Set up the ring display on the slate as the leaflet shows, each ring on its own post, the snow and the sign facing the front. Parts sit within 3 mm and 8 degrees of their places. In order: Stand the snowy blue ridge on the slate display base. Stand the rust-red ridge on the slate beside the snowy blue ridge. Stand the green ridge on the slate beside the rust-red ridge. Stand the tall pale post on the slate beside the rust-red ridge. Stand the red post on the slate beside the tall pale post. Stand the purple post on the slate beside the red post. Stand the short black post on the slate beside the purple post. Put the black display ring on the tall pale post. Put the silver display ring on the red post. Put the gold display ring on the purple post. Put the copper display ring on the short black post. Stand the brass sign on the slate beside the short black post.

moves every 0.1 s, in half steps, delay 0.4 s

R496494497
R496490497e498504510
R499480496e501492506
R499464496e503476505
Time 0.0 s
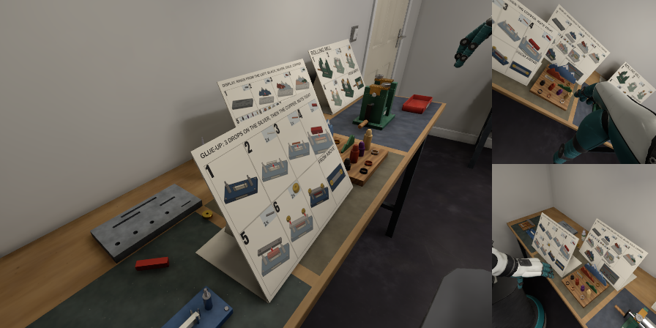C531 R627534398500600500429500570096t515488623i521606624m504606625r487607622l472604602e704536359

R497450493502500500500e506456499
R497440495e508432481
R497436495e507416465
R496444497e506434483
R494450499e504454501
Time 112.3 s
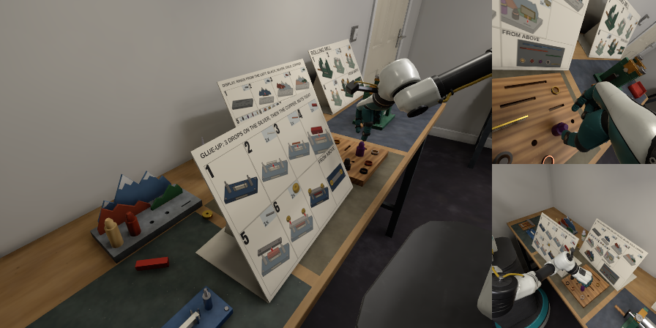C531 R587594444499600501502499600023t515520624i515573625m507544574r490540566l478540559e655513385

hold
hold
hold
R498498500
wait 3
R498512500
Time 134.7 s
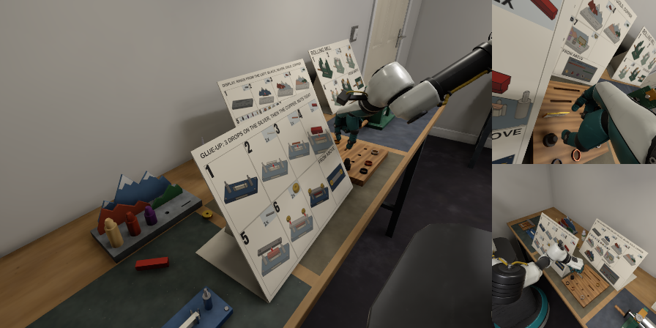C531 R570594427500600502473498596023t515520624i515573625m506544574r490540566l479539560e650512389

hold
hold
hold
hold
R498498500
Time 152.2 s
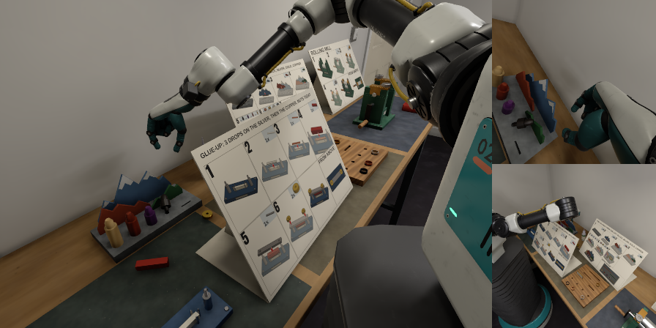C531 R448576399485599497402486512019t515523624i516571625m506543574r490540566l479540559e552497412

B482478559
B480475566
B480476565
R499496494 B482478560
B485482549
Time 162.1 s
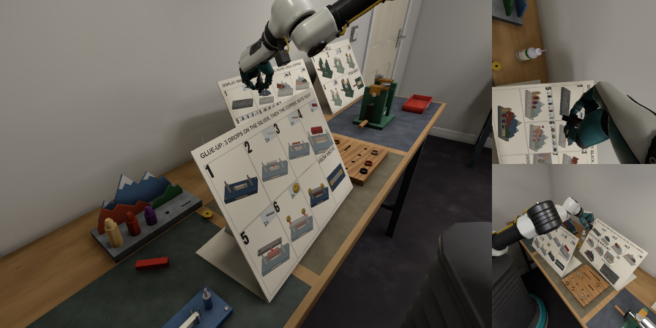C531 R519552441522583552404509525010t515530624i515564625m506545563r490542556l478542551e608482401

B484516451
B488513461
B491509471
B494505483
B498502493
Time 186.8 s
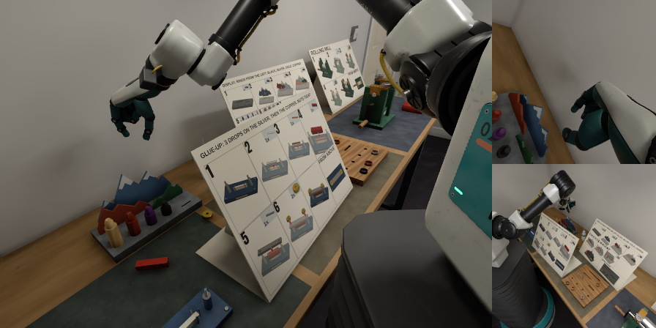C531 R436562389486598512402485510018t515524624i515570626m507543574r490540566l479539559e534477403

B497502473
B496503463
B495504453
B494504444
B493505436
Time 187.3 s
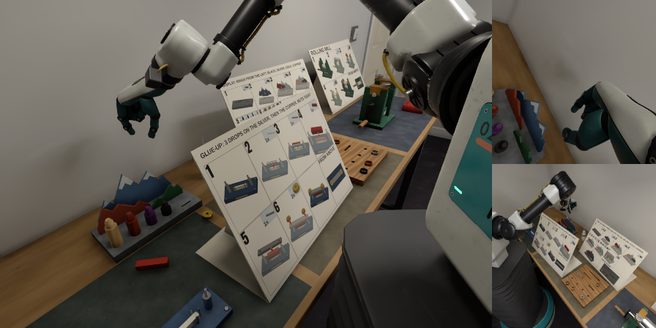C531 R441562395486598513402485514018t515524624i515570626m507543574r490540566l479539559e540477405

B492505431
B492506426
B492506424
B491506423
B491506421
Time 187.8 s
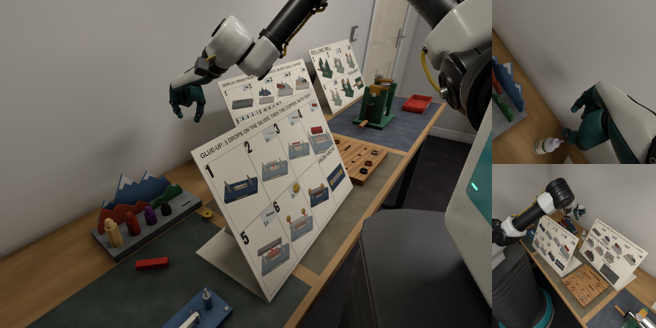C531 R468562419489598515408485535018t515524624i515570626m507543574r490540566l479539559e567477407

B492506425
B492505429
R498498498 B492505434
B493505441
B495504450
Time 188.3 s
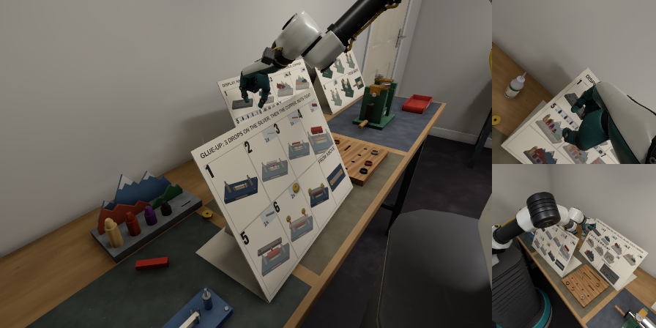C531 R508562440494598518420484558018t515524624i515570626m507543574r490540566l479539559e596477403

B496503459
B496502469
B498501480
B499501490
hold
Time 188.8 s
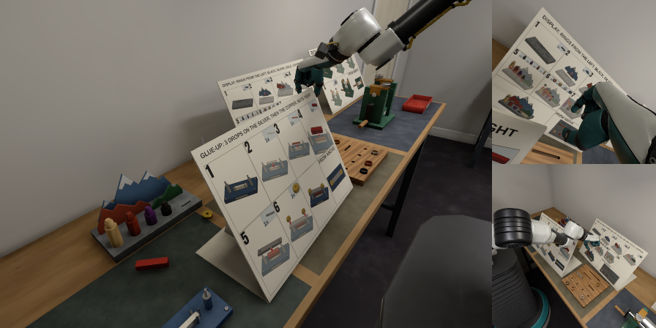C531 R545562448498598519435484575018t515524624i515570626m507543574r490540566l479539559e624477392

hold
hold
hold
hold
Rt500499500i499500500
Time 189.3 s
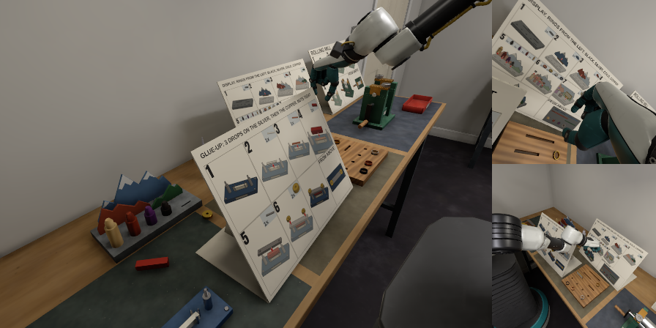C531 R553562449499598519439484578018t515524624i515570626m507543574r490540566l479539559e631477388

Rt500493501i499508501
Rt500481502i499520501
Rt500471500i500529499
Rt500472497i501525497
Rt500481497i501516497
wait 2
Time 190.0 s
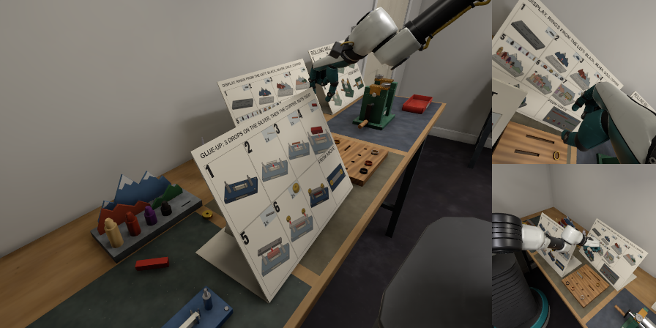C531 R553562449499598519439485578030t515517625i514579627m507543574r490540566l479539559e631477388

hold
R510516490498504500500t500514502i500491502
R524538484496506499500t501516501i500488502
R538560475492510498500t500514499i500488501
R545572468490514498500t500509493i500489494
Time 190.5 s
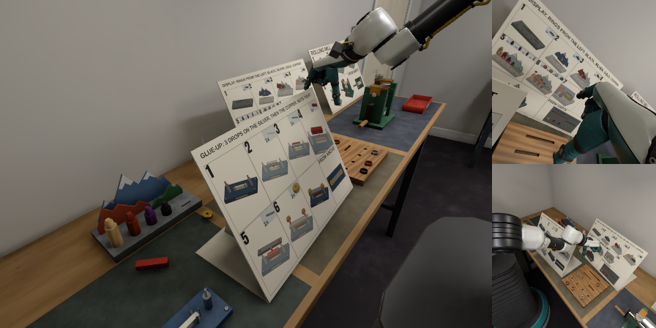C531 R553562449499598519439485578072t515488623i515606624m507543574r490540566l479539559e631477388

R551580459490516498500t500511486i500489489
R553580451490516498500t501510485i501488483
R552576445490518498500t501511488i501490487
R551574441490520500500t500505494i501490493
R550568437491520502500t500504498i500497499
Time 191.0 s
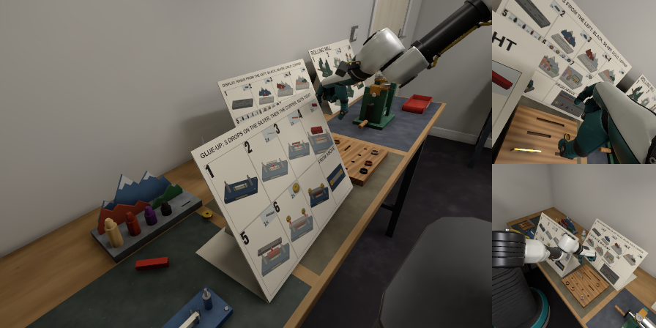C531 R561576444501599513446490584043t515507621i515587623m507543574r490540566l479539559e637485391

R550560433491520502500
R546550434493520503500t500504499i500498499m500500499r500500499l500500499
R536540442495518503500t500499500i500499500m499500500r499500500l500500501
R525530456496514501500t500501500i500496499m500500499r500500499l500500499
R514522470496510501500t501503500i501495499m500500497r500500497l500500498
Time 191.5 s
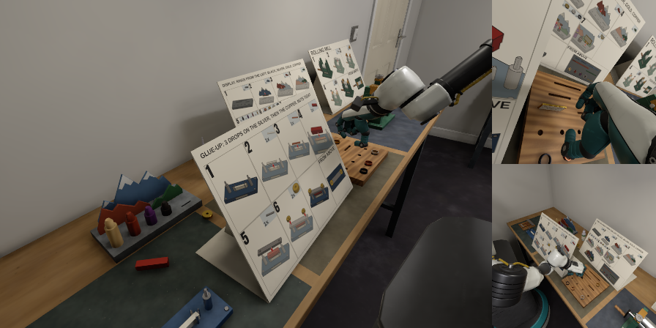C531 R575596429502600504461497592024t516519606i516574608m507543574r490540566l479539559e651504393

R505512485t500499500i500499500m500500501r501500500l501500500
Rt500503500i500498500m500501500r500501500l501500500
Rt500501500i499502501m500500502r500500502l500500502
R498498500
Ri500502500m500500501
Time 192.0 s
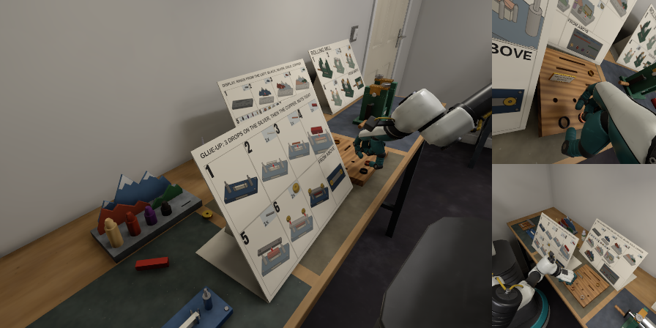C531 R583605418499600500473500596019t516522606i517569607m506543572r490540564l479539558e661518389

hold
Rt500499500
R496500499
hold
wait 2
R498508500
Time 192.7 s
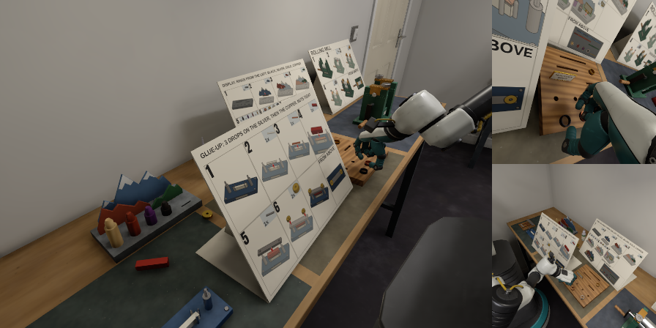C531 R583605418500600500473500596019t516523606i517571607m506544574r490540566l478539560e661518390

R496520501
R496526499
R496522499
R496516497
R498510498
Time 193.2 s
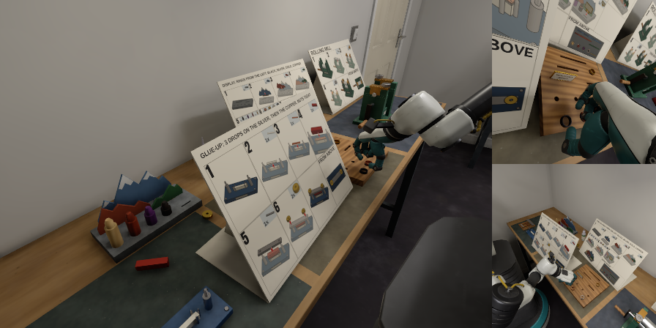C531 R582606418500600500473500596020t516523606i517571607m506544574r490540566l478539560e660517390

R498506498
hold
hold
hold
R498498498
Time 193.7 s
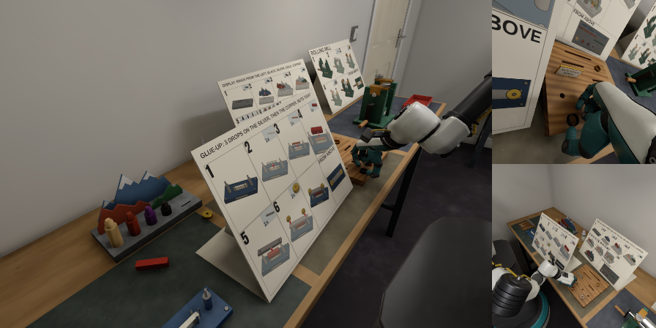C531 R582612418500600500473500596020t516523606i517571607m506544574r490540566l478539560e652514394

R498500498
R500502498
R500504498
R498502498t501505500i500496500
Ri500496501
hold
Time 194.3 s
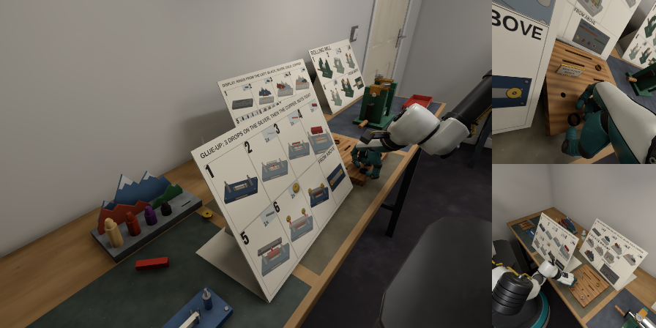C531 R582613418500600500473500596020t516523606i517571607m506544574r490540566l478539560e652513395

R498498498i500496501
Ri500496501
Rt500497500i501496500
Ri501496500
Ri501496500
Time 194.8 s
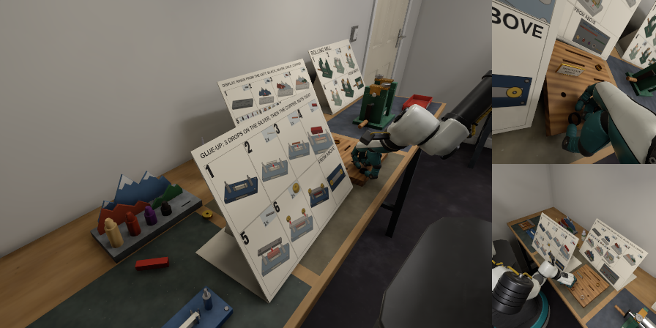C531 R582613418500600500473500596014t517527606i517568607m506544574r490540566l478539560e651513395

Ri500496501
Ri500496501
R500500498i500496500
R500500498i501495500
R500494498i500500501
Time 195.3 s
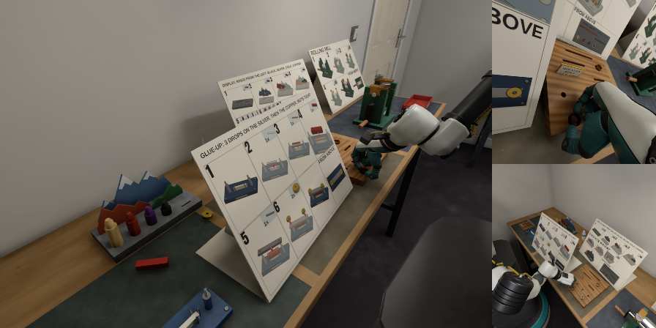C531 R582613418500600500473500596013t517525606i518561607m506544574r490540566l478539560e651513395

R498488498t500503499i500499499m500500499r500500499l500500499
R498484498t500505499i500498498m500500497r500500497l501500497
R498480498t500503499i500498498
R498478498t500501500m500500497r500500497l501500497
R498480498i501496498m500500497r500500497l500501498
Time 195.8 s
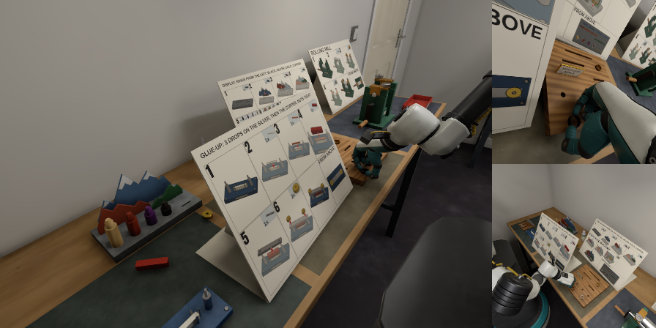C531 R582612418500600500473500596012t517525606i519559608m506544574r490540566l478539560e653514394

R498486498m500500497r500501498
Rl500501499
hold
hold
R494482511500498498500
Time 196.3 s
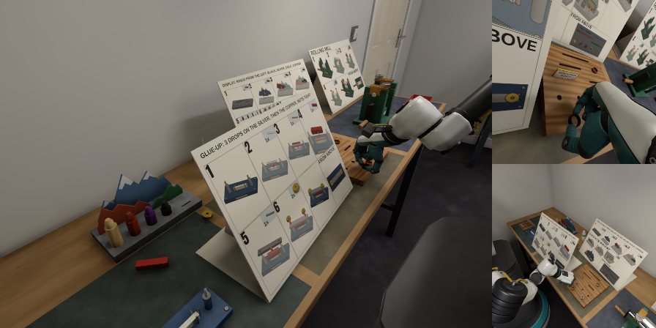C531 R582608418500600500473500596011t517526607i518560608m506544569r490540562l479540556e657515392

R487462526500496498500
R478446549500494498500
R474440566500492498500
R472432576502492498500
R472428576504494499500
R475422573506496499500
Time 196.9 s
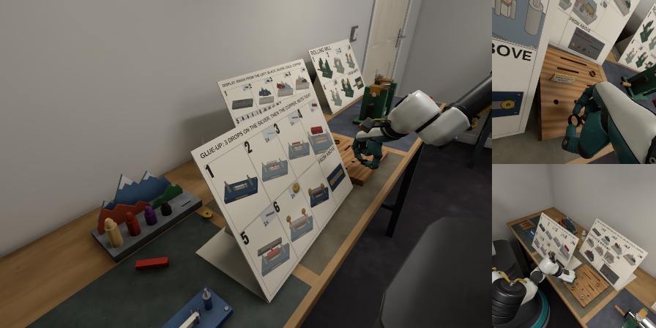C531 R581605420501600500472500596011t517526607i519560608m506544568r490541561l479540555e657514391

R476420567508498502500
R476418560510498502500
R476418556510498502500
R480424547510500502500
R482434537510500502500
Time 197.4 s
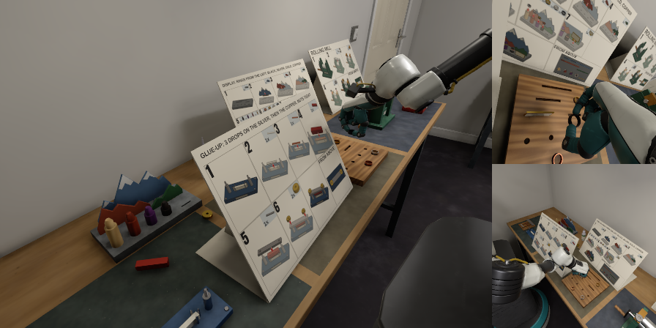C531 R574586441502600502466498594011t517526607i519560608m506544568r490541561l479540555e648496392

R487446526508500502500
R491462516506500501500
R494478507
hold
hold
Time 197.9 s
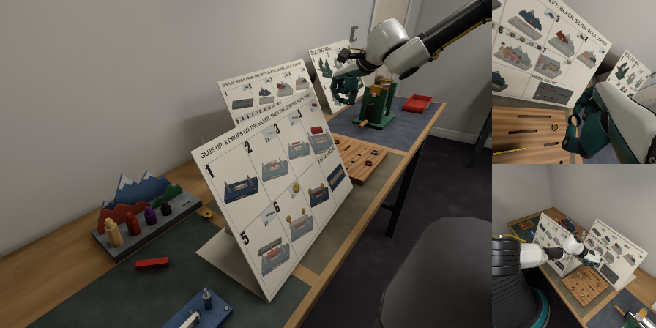C531 R569568455500599510466490593011t517526607i519560608m506544568r490541561l479540555e640484389

R501498496
hold
B500500502
B500500508
B500500518
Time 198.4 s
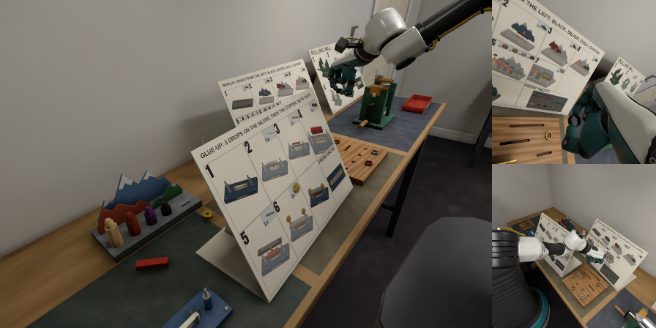C531 R568564456500599512466489593011t517526607i519560608m506544568r490541561l479540555e639482389

B501501528
B501501537
B501501545
B501501553
B501502561
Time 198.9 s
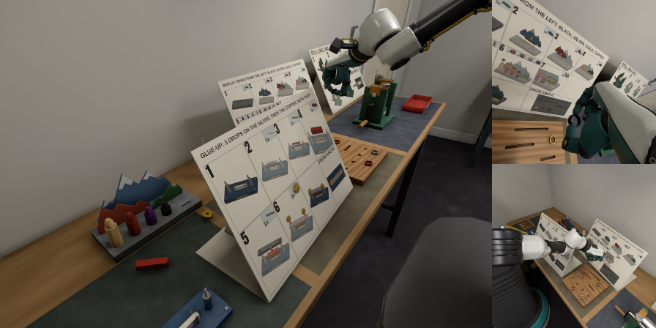C531 R560564455499599512461488591011t517526607i519560608m506544568r490541561l479540555e634483392

B501502567
B501501571
B501501576
B502502579
B502502580
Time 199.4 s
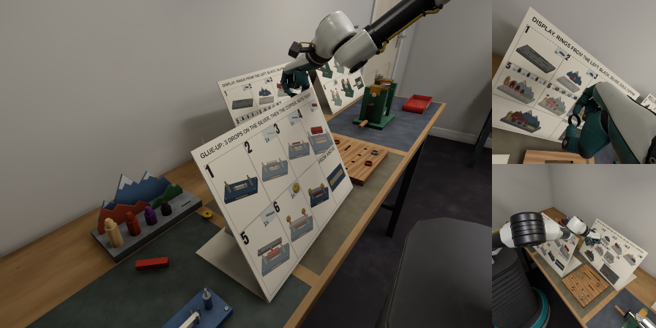C531 R528564448497599512445489583011t517526607i519560608m506544568r490541561l479540555e616483398

B502502578
B501502579
B501502577
B501502574
B502502569
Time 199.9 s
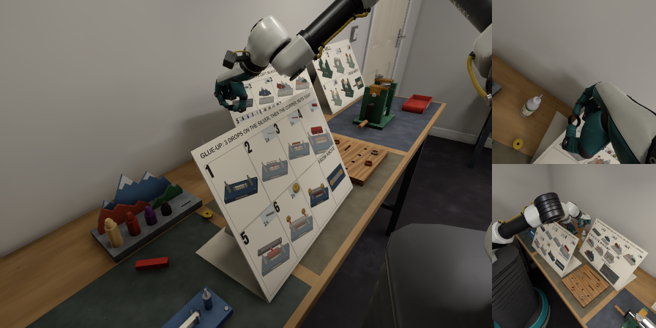C531 R482565425494599510423489563011t517526607i519560608m506544568r490541561l479540555e582482403

B501501565
B501501558
B501501551
B501501542
B501501534
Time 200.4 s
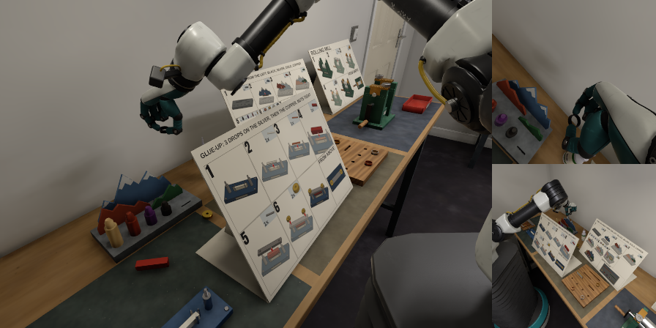C531 R447564391491599508409489539011t517526607i519560608m506544568r490541561l479540555e548482397

B500501525
B500500514
B500500505
hold
hold
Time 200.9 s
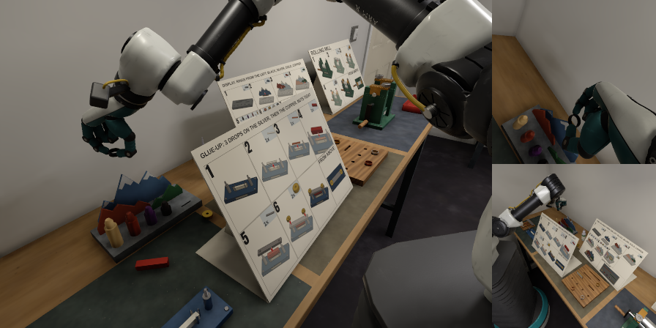C531 R430565365490599506403489523011t517526607i519560608m506544568r490541561l479540555e526483388

hold
R501500496
R493514493500498498500t499502498i500497499
R487532485499496496500
R478554475497492493500
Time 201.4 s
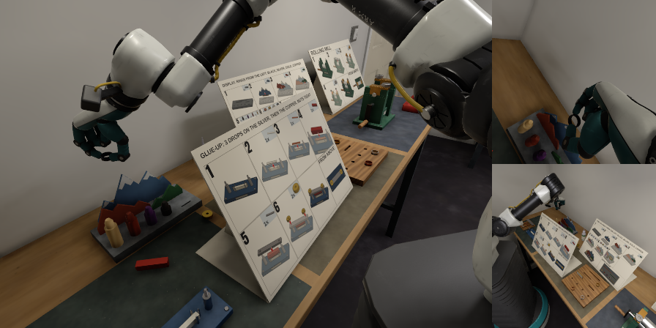C531 R430564364490599506403489522011t517526607i519560608m506544568r490541561l479540555e525483387

R476570469498490491500
R483576464496488489500
R493572462494488489500i501496498r500501499
R502560470496492491500t500502499m500500499l500500499
R508550479497496493500i501495498r499501498
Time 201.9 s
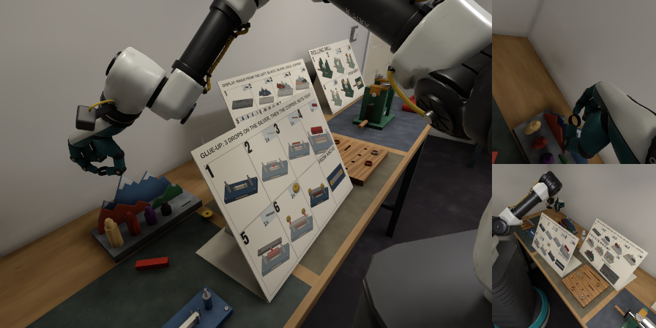C531 R426573361493600505402492518011t517526606i518560608m506544568r490541561l479540555e519482382

R509536487m500501498l500500498
R505526495498498500500r500500498
R502512498l500501499
R502502500500500500500
R502496498
